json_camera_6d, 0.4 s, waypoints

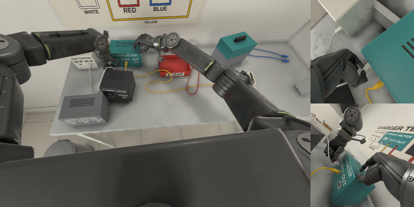R -92 -281 633, -56 13 82, -74 -53 -42, 0, tips 13 33 101, 13 53 105, 6 37 62, -8 34 56, -18 33 50. L -214 -206 682, 59 21 78, 80 -25 -54, 1, tips 12 -28 92, 15 -47 93, 6 -37 61, -8 -34 54, -18 -33 49. Base. Head -7 64. Camera 559, 0 -44 -90
{"right": {"position": [-0.092, -0.281, 0.633], "rotation": [-0.381, 0.835, -0.398, -0.736, -0.534, -0.416], "gripper": 0.000, "thumb": [0.013, 0.033, 0.101], "index": [0.013, 0.053, 0.105], "middle": [0.006, 0.037, 0.062], "ring": [-0.008, 0.034, 0.056], "little": [-0.018, 0.033, 0.050]}, "left": {"position": [-0.214, -0.206, 0.682], "rotation": [-0.078, -0.945, 0.317, 0.804, -0.248, -0.541], "gripper": 0.001, "thumb": [0.012, -0.028, 0.092], "index": [0.015, -0.047, 0.093], "middle": [0.006, -0.037, 0.061], "ring": [-0.008, -0.034, 0.054], "little": [-0.018, -0.033, 0.049]}, "base": [0.000, 0.000, 0.000], "head": [-0.120, 1.121]}

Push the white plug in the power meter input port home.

{"right": {"position": [-0.093, -0.275, 0.647], "rotation": [-0.380, 0.834, -0.400, -0.739, -0.534, -0.412], "gripper": 0.038, "thumb": [0.010, -0.005, 0.104], "index": [0.013, 0.053, 0.105], "middle": [0.006, 0.037, 0.062], "ring": [-0.008, 0.034, 0.056], "little": [-0.018, 0.033, 0.051]}, "left": {"position": [-0.215, -0.206, 0.685], "rotation": [-0.059, -0.948, 0.314, 0.879, -0.199, -0.434], "gripper": 0.003, "thumb": [0.012, -0.028, 0.092], "index": [0.015, -0.048, 0.092], "middle": [0.006, -0.037, 0.060], "ring": [-0.008, -0.034, 0.054], "little": [-0.017, -0.033, 0.048]}, "base": [0.000, 0.000, 0.001], "head": [-0.120, 1.121]}
